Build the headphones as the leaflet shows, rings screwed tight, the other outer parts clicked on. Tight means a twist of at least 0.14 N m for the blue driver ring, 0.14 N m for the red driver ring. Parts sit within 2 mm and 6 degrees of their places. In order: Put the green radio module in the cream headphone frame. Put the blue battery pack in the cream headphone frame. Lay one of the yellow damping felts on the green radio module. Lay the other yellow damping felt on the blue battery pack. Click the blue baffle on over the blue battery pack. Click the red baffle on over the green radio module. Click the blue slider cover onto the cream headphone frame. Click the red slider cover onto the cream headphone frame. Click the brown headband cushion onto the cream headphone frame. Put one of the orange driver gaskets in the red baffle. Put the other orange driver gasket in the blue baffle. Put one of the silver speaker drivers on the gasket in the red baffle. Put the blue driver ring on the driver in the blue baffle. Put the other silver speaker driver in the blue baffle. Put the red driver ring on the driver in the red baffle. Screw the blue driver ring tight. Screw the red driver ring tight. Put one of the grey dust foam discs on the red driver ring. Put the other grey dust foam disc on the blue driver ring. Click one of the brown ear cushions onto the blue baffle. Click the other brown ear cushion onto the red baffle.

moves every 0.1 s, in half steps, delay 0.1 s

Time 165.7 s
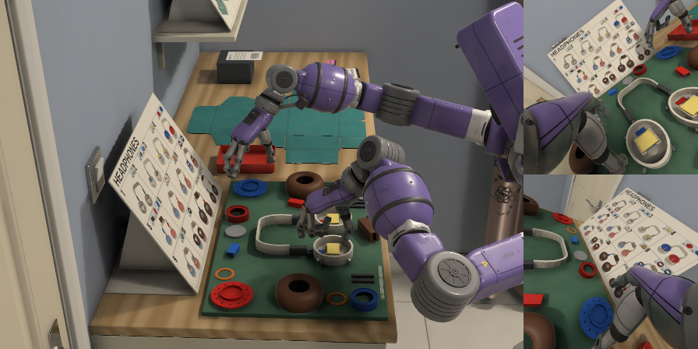C529 R490730672500600500419500441096t516488623i524605624m507606626r490540566e578701692 L528727590500600500599500487067t517500624i520401625m505435618r490460566e574707520

Lt498504499m501481499
hold
hold
Lm500499500
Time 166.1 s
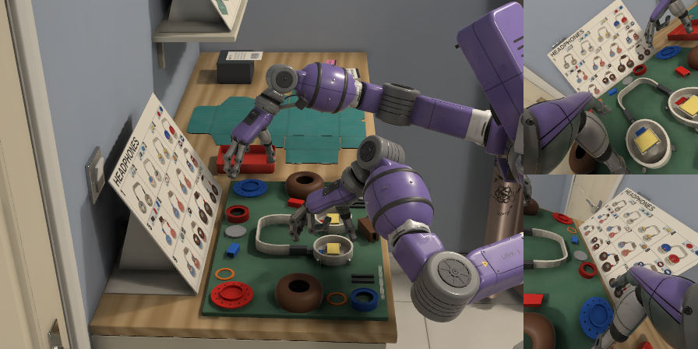C529 R490730672500600500419500441096t516488623i524605624m507606626r490540566e578701692 L528727590500600500599500487096t515511623i524396625m506394625r490460566e574707520

hold
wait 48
R500502500 L492502496500504500500
R499504498 L482502491500506500500
R499506498 L472502486500506500500
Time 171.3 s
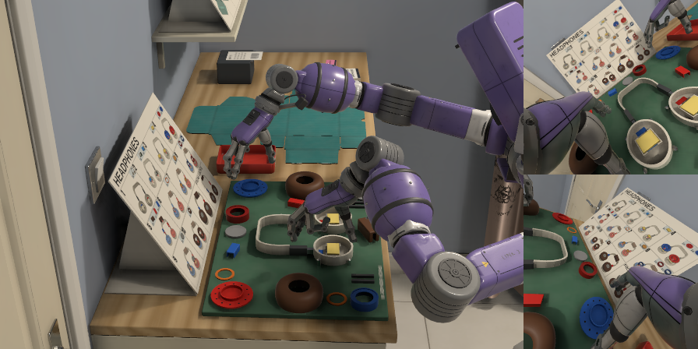C529 R490730672500600500419500441096t516488623i524605624m507606626r490540566e578701692 L527727590500600500599500485096t515512623i524396625m506393625r490460566e574708520

R499506498 L466502482500508500500
R500506500 L463502479500510500500
R497508499 L458502476500512500500e507498489
R497510499 L456502475500512500500
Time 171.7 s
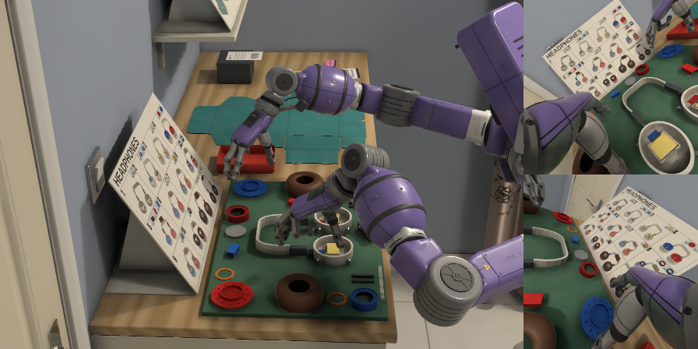C529 R489732672500600500419500441096t516488623i524605624m507606626r490540566e578701692 L520727586500600500598500479096t515512623i524396625m506393625r490460566e575709518

R497510499 L451502472501514502500
R497510499 L449504473501514502500
R497510497 L447504473500514500500
R497510497 L447504473500516500500
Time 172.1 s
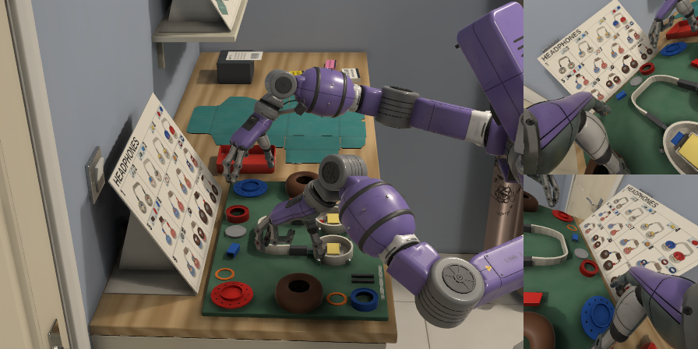C529 R489734672500600500419500441096t516488623i524605624m507606626r490540566e578702692 L510728581500600500595500469096t515512623i524396625m506393625r490460566e575709518

R497510499 L444506470501516502500
R498510501 L443508468501516502500
R498510501 L446506470498514501500
R498510501 L448506471498514501500
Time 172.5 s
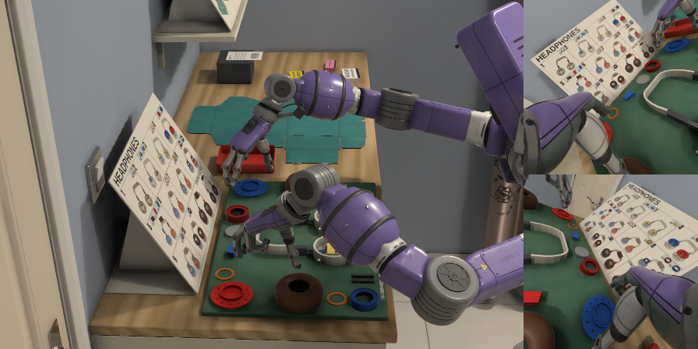C529 R488736671500600500419500441096t516488623i524605624m507606626r490540566e578703691 L498729575500600500591500458096t515512623i524396625m506393625r490460566e574709520

R497510499 L448504471501514502500
R499510498 L451510474501512502500
R502510499 L457518479501508502500
R503508501 L462526481
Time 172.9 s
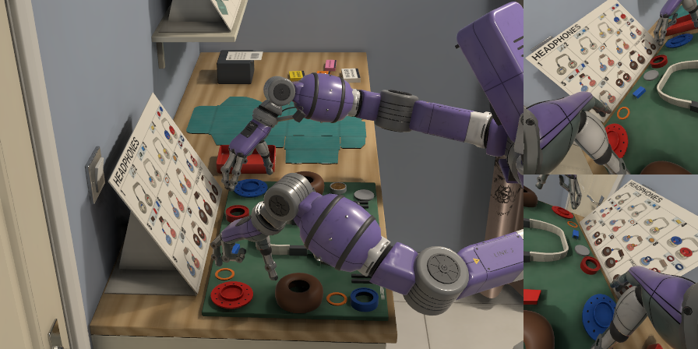C529 R488738671500600500419500441096t516488623i524605624m507606626r490540566e578704691 L488731569500600500587500450096t515512623i524396625m506393625r490460566e571709526

R500506500 L468530485
R500504500 L475530487498500501500
R500504500 L482526491
L492516494
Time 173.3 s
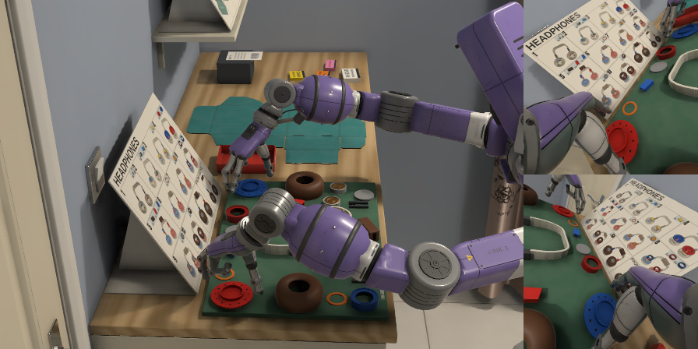C529 R488739671500600500419500441096t516488623i524605624m507606626r490540566e578705692 L481737566500600500586500449096t515512623i524396625m506393625r490460566e569710530

hold
hold
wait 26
R500502500t499503502i500497501m500497500
R500504500m500496500
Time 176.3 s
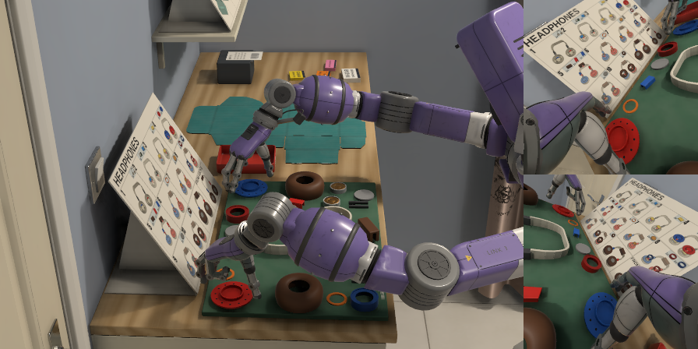C529 R488739671500600500419500441096t516488623i524605624m507606626r490540566e578706692 L481738566500600500586500449096t515512623i524396625m506393625r490460566e568710531

R500508500i500497501
R500510500
R500512500
R498514501
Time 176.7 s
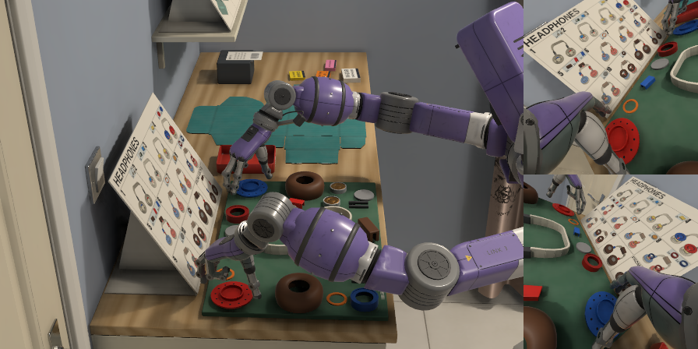C529 R488741671500600500419500441096t515491624i523602625m507602626r490540566e578706692 L481738566500600500586500449096t515512623i524396625m506393625r490460566e568710531

R498512501
R500506500
hold
hold
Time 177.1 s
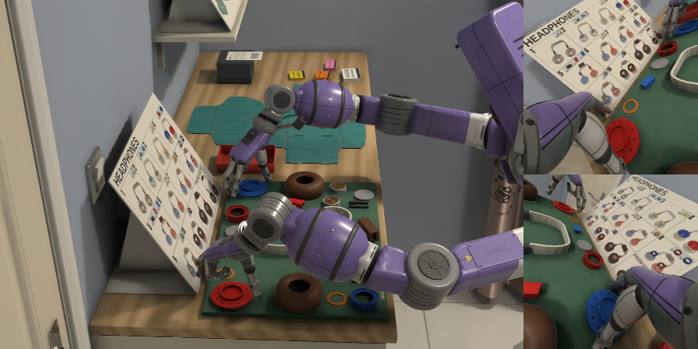C529 R488743671500600500419500441095t515491624i523602626m507602626r490540566e578707692 L481738566500600500586500449096t515512623i524396625m506393625r490460566e568710531

hold
Rt500505501i500497500m500496500
hold
Ri500497500m500496500
Ri500497500m500496500
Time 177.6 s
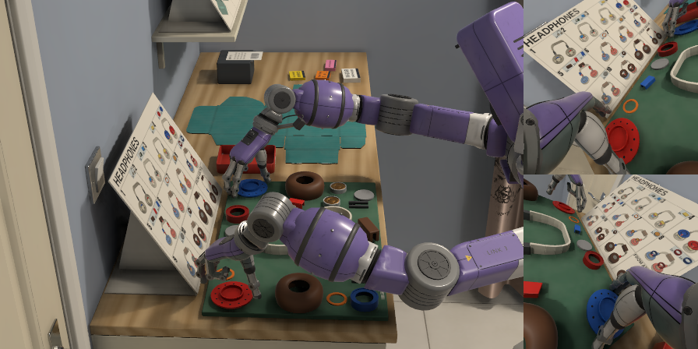C529 R488743672500600500419500441088t515495625i523599626m507599626r490540566e578707692 L481738566500600500586500449096t515512623i524396625m506393625r490460566e568710531

Ri500496500m500496500
Rm500495500
Rt500494499i500497500m500495500
Ri500497500m500495500
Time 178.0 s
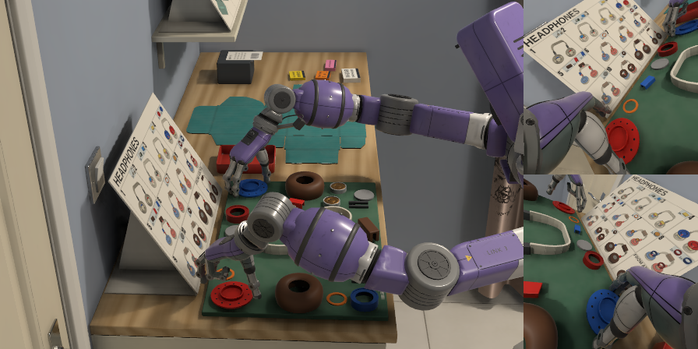C529 R488743672500600500419500441082t515497625i523595626m507594626r490540566e578707692 L481738566500600500586500449096t515512623i524396625m506393625r490460566e568710531

Ri500497500m500495500
Ri500497500m500495500
Ri500497500m500495500
Ri500497500m500495500
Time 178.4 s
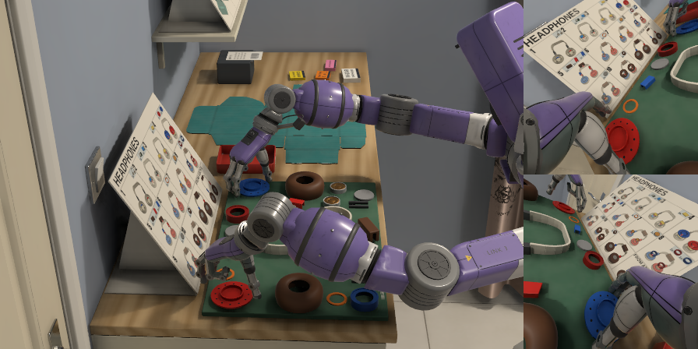C529 R488743672500600500419500441083t515492624i523591626m506589626r490540566e578707692 L481738566500600500586500449096t515512623i524396625m506393625r490460566e568710531

Ri500497500m500495500
R500502500i500497500m500500499
Ri501497500m500501500
Ri501497500
R500502500i500497499
Rt500504501i499500500m500499500
